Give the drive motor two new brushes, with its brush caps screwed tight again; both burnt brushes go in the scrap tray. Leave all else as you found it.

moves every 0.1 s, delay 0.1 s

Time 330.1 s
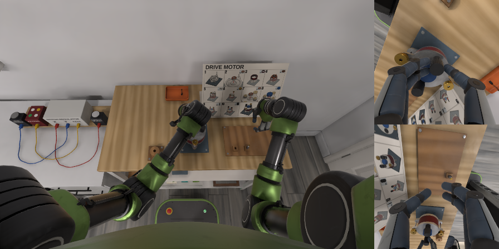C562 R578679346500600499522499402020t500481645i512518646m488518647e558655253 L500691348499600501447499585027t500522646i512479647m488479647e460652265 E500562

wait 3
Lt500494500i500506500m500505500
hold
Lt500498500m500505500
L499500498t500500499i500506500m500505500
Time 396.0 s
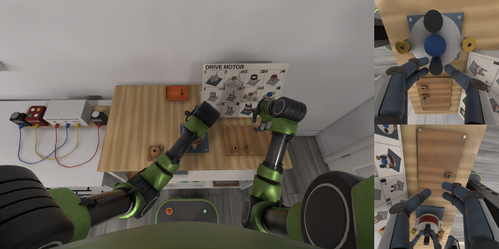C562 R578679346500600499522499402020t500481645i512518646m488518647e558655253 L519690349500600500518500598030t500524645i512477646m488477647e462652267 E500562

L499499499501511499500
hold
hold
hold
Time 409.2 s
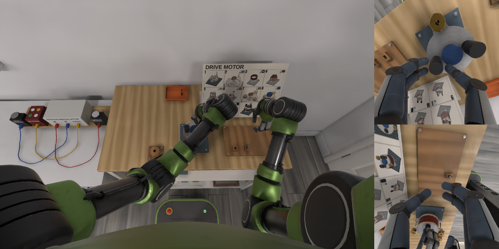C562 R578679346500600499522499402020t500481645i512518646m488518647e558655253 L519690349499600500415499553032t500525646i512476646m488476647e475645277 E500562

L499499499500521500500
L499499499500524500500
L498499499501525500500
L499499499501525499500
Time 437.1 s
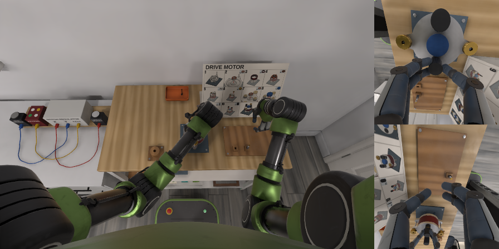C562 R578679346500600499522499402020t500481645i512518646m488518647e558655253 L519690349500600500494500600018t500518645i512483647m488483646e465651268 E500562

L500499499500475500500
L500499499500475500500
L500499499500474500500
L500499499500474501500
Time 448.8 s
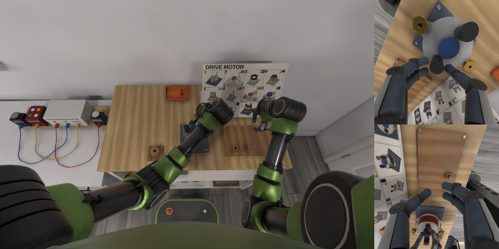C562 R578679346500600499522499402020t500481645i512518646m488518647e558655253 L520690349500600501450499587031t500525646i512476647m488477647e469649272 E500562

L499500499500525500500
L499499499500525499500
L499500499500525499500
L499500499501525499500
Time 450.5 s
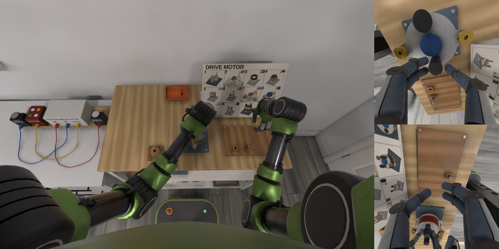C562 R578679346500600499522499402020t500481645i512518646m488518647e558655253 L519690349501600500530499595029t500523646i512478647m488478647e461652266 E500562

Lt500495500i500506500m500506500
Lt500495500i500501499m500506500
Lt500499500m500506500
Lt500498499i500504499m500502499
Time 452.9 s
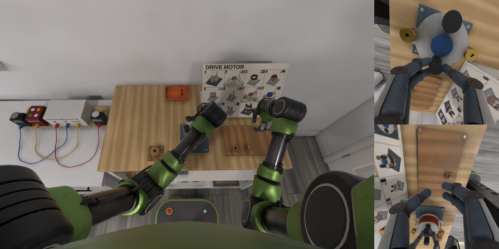C562 R578679346500600499522499402020t500481645i512518646m488518647e558655253 L519690349501600501474499597017t500518645i512482647m488485646e466650269 E500562

L500499498500474501500
L500499498500475500500
L500499498500475500500
L500499498500475500500
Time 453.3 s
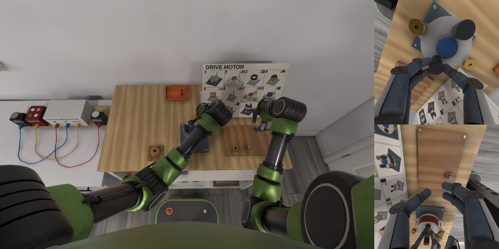C562 R578679346500600499522499402020t500481645i512518646m488518647e558655253 L519690349500600501448499585017t500518645i512483647m488486646e470649272 E500562

L500499498500475500500m500506498
L500499498499475500500
L500499497499476500500
L500499497499479500500
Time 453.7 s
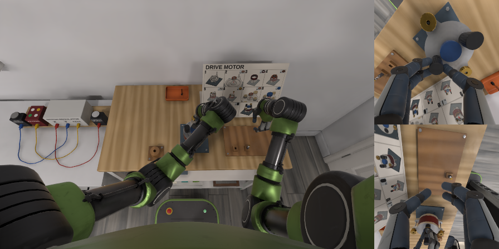C562 R578679346500600499522499402020t500481645i512518646m488518647e558655253 L520690349500600501426499567017t500519645i512483647m488486646e473647275 E500562

L500499497500484500500
hold
hold
hold
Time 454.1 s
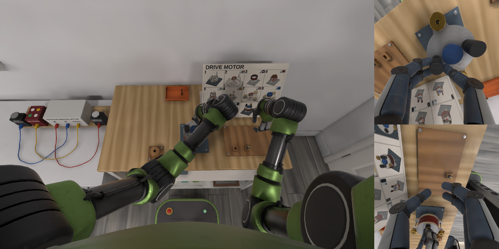C562 R578679346500600499522499402020t500481645i512518646m488518647e558655253 L519690348499600501415499553017t500519645i512483647m488486646e475645277 E500562

hold
L499499499500500500500
hold
hold
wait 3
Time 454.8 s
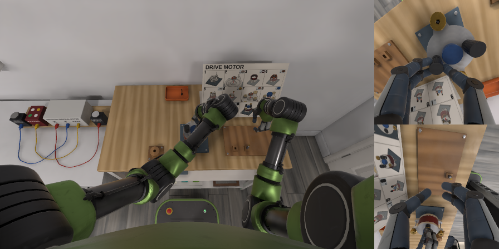C562 R578679346500600499522499402020t500481645i512518646m488518647e558655253 L519690349499600501415499552017t500519645i512483647m488486646e475645277 E500562

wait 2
Lt500490497i500507498m500504499
Lt500496499i500503499m500502500
Lt500501500i500499500m500499500
Lt500502500i500498500m500498500
Lt500503500i500497500m500497500
Lt500504500i500496500m500496500
Lt500505500i500495500m500493500
Lt500503500
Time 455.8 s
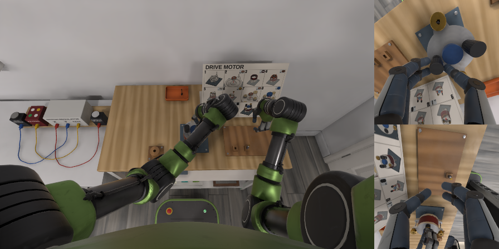C562 R578679346500600499522499402020t500481645i512518646m488518647e558655253 L519690349499600501415499553026t500523646i512479647m488482647e475645277 E500562

Lt500501500
Li500499499
Li500500499
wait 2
L499499499500504500500
L500499498499509500500
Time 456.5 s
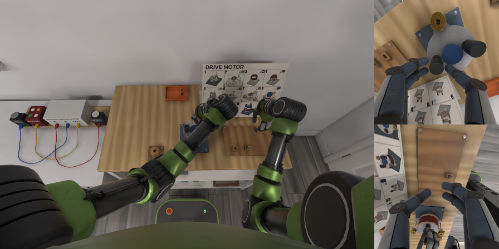C562 R578679346500600499522499402020t500481645i512518646m488518647e558655253 L519690349499600501415499553032t500525646i512476646m488477647e475645277 E500562

L500500498499515500500
L500500498500520500500
L499499499500523500500
L499499499501525499500
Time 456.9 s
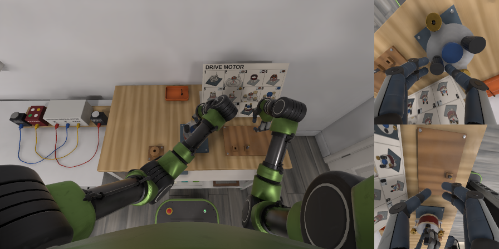C562 R578679346500600499522499402020t500481645i512518646m488518647e558655253 L520690349499600500425499567032t500525646i512476646m488477647e473646275 E500562

L499499499500525499500
L498499499501525499500
L499499499500525500500
L499499499501525500500
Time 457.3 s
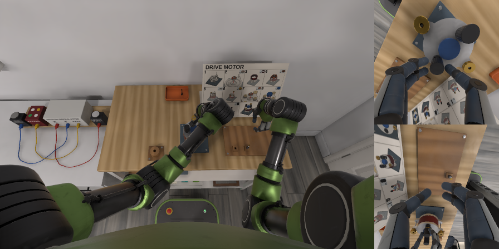C562 R578679346500600499522499402020t500481645i512518646m488518647e558655253 L519690349500600500448500585032t500525646i512476646m488477647e470649272 E500562

L499500498500525500500
L499499498501525499500
L499500498500525499500
L500499499500525499500
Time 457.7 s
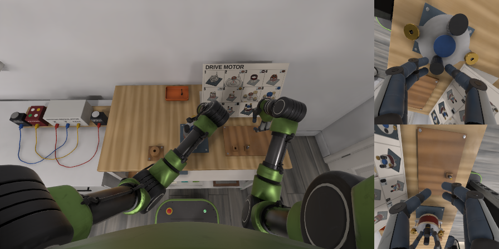C562 R578679346500600499522499402020t500481645i512518646m488518647e558655253 L519690348500600500474500597032t500525646i512476646m488477647e466650269 E500562

L500499499500525500500
L499499499501525500500
L499500499501525499500
L499499499501525499500
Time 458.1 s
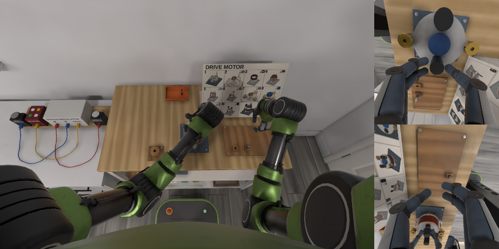C562 R578679346500600499522499402020t500481645i512518646m488518647e558655253 L519690348500600500500500600032t500525646i512476646m488477647e464651268 E500562

L499499499500522499500
L499499499500518500500
L499499499500511500500
hold
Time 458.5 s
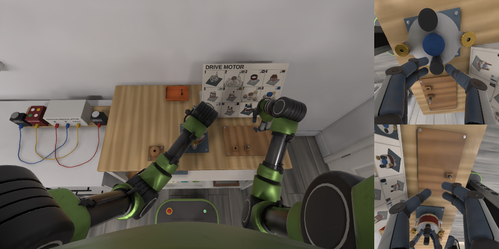C562 R578679346500600499522499402020t500481645i512518646m488518647e558655253 L519690349501600501525499597032t500525646i512476646m488477647e462652266 E500562

hold
hold
hold
Lt500494500i500505500m500505500
hold
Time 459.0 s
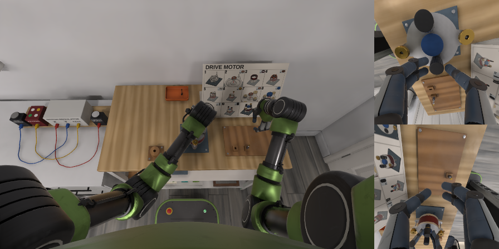C562 R578679346500600499522499402020t500481645i512518646m488518647e558655253 L519690349500600501530499595030t500524646i512477646m488477647e461652266 E500562

Lt500494500m500505500
Lt500499500i500505500m500505500
L499499499i500505500m500505500
Li500499500m500505500
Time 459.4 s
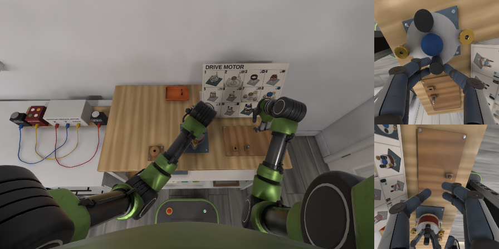C562 R578679346500600499522499402020t500481645i512518646m488518647e558655253 L519690349500600501530499595021t500521646i512482647m488483647e461652266 E500562

Li500499500m500505500
Lm500505500
Lt500495498i500504499m500502499
Lt500492497i500507498m500504498
hold
Li500505499
Lt500492498i500506499m500506498
L499499499500496500500
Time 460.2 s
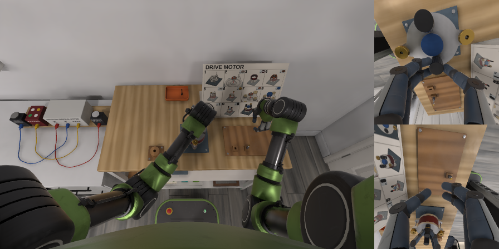C562 R578679346500600499522499402020t500481645i512518646m488518647e558655253 L519690349500600500530499595019t500520645i512482647m488486647e461652266 E500562

L499499499500492500500i500506498
L498500499500485500500
L498500499500480500500
L498500499501476500500
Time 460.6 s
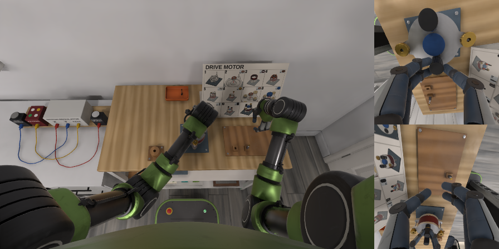C562 R578679346500600499522499402020t500481645i512518646m488518647e558655253 L519690349501600500516500599018t500520646i512483647m488486647e462652267 E500562

L499500499501475500500
L499500499500475500500
L499500499500475500500
L499499499500475500500
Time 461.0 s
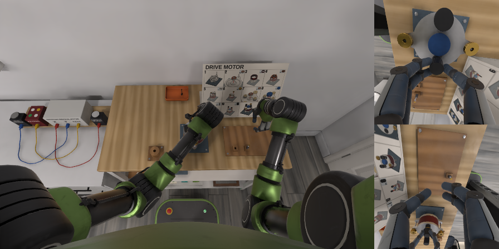C562 R578679346500600499522499402020t500481645i512518646m488518647e558655253 L519690349501600501488499599018t500520646i512483646m488486647e465651268 E500562

L499500499500475500500
L499500498500475500500
L499500498500475501500
L499499498500475501500t500491497i500506498m500506497
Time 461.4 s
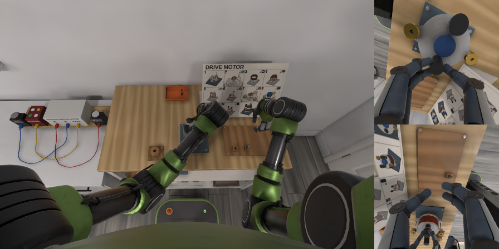C562 R578679346500600499522499402020t500481645i512518646m488518647e558655253 L519690348501600501463499593018t500520646i512483646m488486647e467650270 E500562

L498499498500475501500t500490496i500507498m500507497
L498499498500475500500t500488496i500508498
L498499498500475500500m500507497
L499499498499475500500t500489496
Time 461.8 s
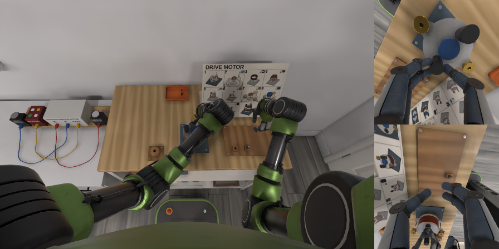C562 R578679346500600499522499402020t500481645i512518646m488518647e558655253 L519690348500600501438499578018t500519645i512483646m488487646e471648273 E500562

L499500498499475500500
L499500498499478500500
L499499498500482500500
L499500497500489500500
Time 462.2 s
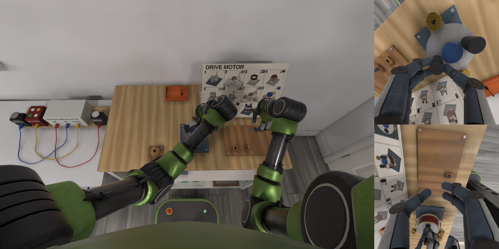C562 R578679346500600499522499402020t500481645i512518646m488518647e558655253 L519690348499600501418499557017t500519645i512484647m488487646e474645277 E500562

L499500497500494500500
hold
hold
hold
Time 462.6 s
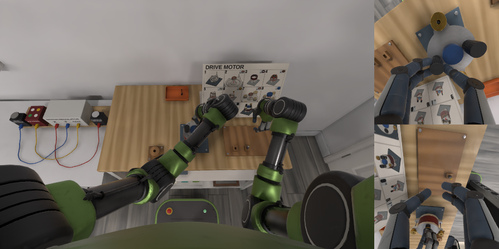C562 R578679346500600499522499402020t500481645i512518646m488518647e558655253 L519690348499600501414499552017t500519645i512483647m488487646e475645277 E500562

L499499499500500500500
hold
hold
hold
L499499499500500500500
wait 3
Lt500492497i500506497m500505498
Lt500497499i500502499m500502499
Lt500501500i500499500m500499500
Lt500502500i500498500m500498500
Lt500503500i500497500m500497500
Lt500504500i500496500m500496500
Lt500504500i500495500m500492500
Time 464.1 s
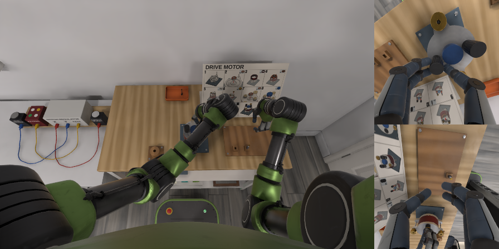C562 R578679346500600499522499402020t500481645i512518646m488518647e558655253 L519690349499600501414499552023t500522645i512481647m488484646e475645278 E500562

Lt500502500
Li500498500
hold
hold
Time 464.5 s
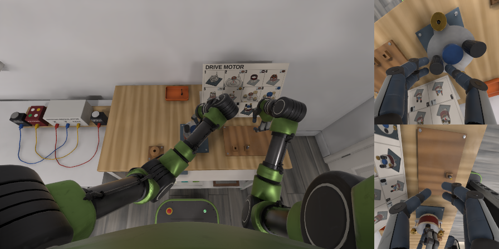C562 R578679346500600499522499402020t500481645i512518646m488518647e558655253 L519690349499600501414499552032t500525645i512477647m488476646e475645278 E500562

hold
L499499499500501500500
L499500498500505500500
L499500497499510500500
L499500497500516500500
L500499498500521499500
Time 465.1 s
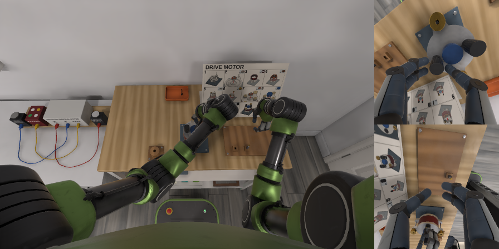C562 R578679346500600499522499402020t500481645i512518646m488518647e558655253 L519690349499600501417499556032t500525645i512477647m488476646e475645277 E500562

L500499498500524499500
L499499498500525500500
L499499499500525500500
L498499500501525500500
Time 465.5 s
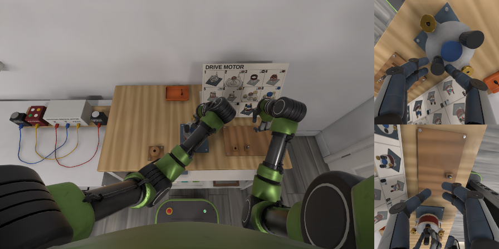C562 R578679346500600499522499402020t500481645i512518646m488518647e558655253 L520690348499600500434500575032t500525645i512477647m488476646e472647274 E500562

L499499500501525499500
L499499499501525499500
L499500498500525499500
L498499499500525500500
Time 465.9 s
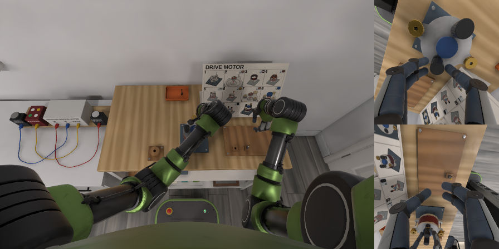C562 R578679346500600499522499402020t500481645i512518646m488518647e558655253 L519690348500600501461499592032t500525645i512477647m488476646e468650270 E500562

L498500499500525500500
L499499499500525500500
L500500499501525499500
L500500499501525499500
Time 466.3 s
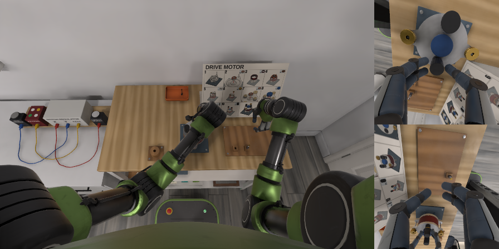C562 R578679346500600499522499402020t500481645i512518646m488518647e558655253 L519690348500600500490500599032t500525645i512477647m488476646e465651268 E500562

L499500499501525499500
L499499499500525499500
L499499498500522500500
L499499499500517500500
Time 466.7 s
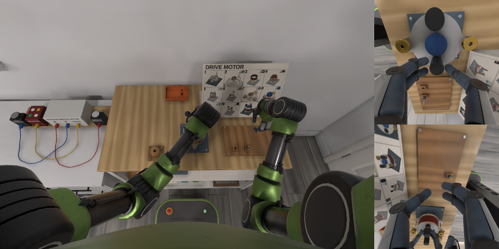C562 R578679346500600499522499402020t500481645i512518646m488518647e558655253 L519690348501600501518499598032t500525645i512477647m488476646e462652266 E500562

L499499499500510500500
L499499499500505499500
hold
hold
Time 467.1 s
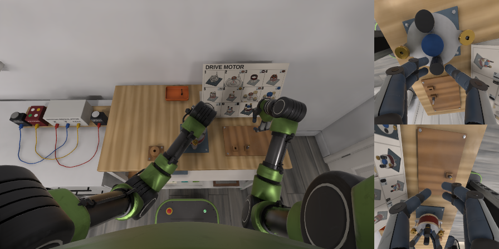C562 R578679346500600499522499402020t500481645i512518646m488518647e558655253 L519690348501600501530499595032t500525645i512477647m488476646e461652266 E500562

hold
Lt500496500i500504500m500503500
Lt500495500i500505500m500504500
Li500505500
Lt500495500i500505500m500504500
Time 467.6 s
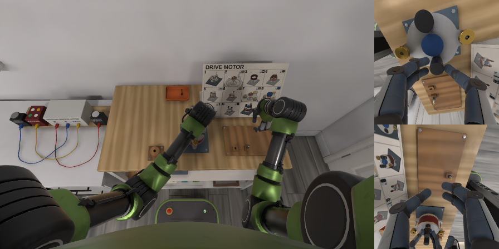C562 R578679346500600499522499402020t500481645i512518646m488518647e558655253 L519690348501600501530499595027t500522645i512479647m488478646e461652266 E500562

Lt500501500i500505500m500504500
Lt500501500i500505500m500504500
Li500500499m500504501
Lm500504501
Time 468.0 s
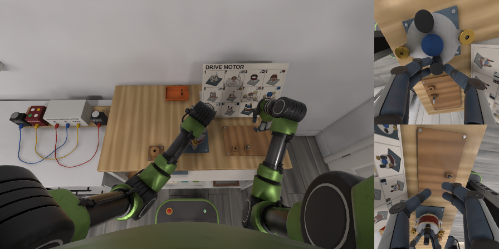C562 R578679346500600499522499402020t500481645i512518646m488518647e558655253 L519690348501600501530499595022t500522646i512483647m488484646e461652266 E500562

Lm500505500
Lm500506500
Lt500498499m500502499
Lt500495498i500503499m500504498
Lt500494498
L499499499500498500500m500505498
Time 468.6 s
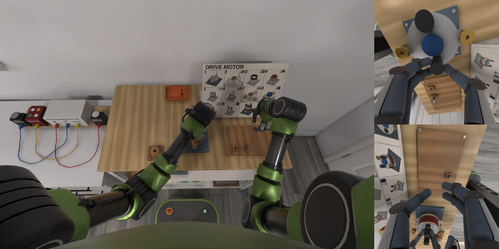C562 R578679346500600499522499402020t500481645i512518646m488518647e558655253 L519690348501600500530499595020t500521645i512483646m488486647e461652266 E500562

L499499499500493500500i500503499
L499499499500487500500t500494499i500504499m500506498
L499500499500482500500t500493498i500505499m500507498
L499500499500478500500
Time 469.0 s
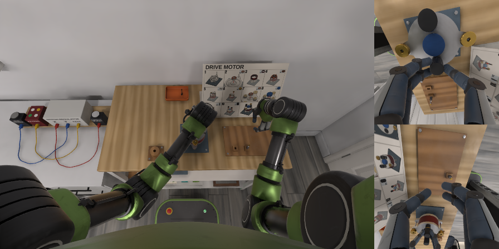C562 R578679346500600499522499402020t500481645i512518646m488518647e558655253 L519690348501600500519499598019t500521645i512483646m488487647e462652266 E500562

L499499499500476501500
L499499499500475501500m500506498
L499499499500475501500
L499499499500475500500
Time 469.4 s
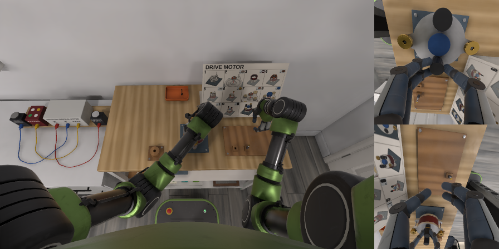C562 R578679346500600499522499402020t500481645i512518646m488518647e558655253 L519690348500600500491500600018t500521645i512484646m488487647e464651268 E500562

L499499499501474500500
L498499498500474500500
L498499498500475500500
L498500498500475501500
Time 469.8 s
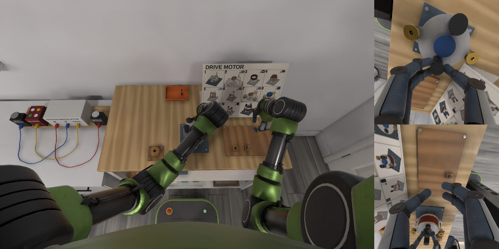C562 R578679346500600499522499402020t500481645i512518646m488518647e558655253 L519690348501600501462500593018t500521645i512484646m488487647e468650270 E500562

L498500498500475501500t500491497i500505498m500507497
L498500498500475501500t500490497i500506498
L498499498500475500500m500508497
L498499498500475500500
